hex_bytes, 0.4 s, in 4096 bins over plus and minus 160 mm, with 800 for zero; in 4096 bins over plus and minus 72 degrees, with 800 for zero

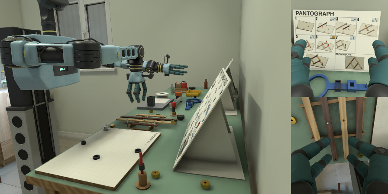R -48 209 996, -1 100 0, -47 -1 -88, 29, tips 19 -23 131, 19 23 131, -19 23 131, -19 -23 131. L 238 111 1338, 93 13 -35, -35 0 -94, 112, tips 19 66 131, 19 -66 131, -19 -66 131, -19 66 131. Base. Camera 326, -1 20 98, 100 5 0

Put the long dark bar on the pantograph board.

7F779283F8007F7789BC38007EC800800800800800800800800800800800800800800800800000800800800800800800800800800800800800800800800
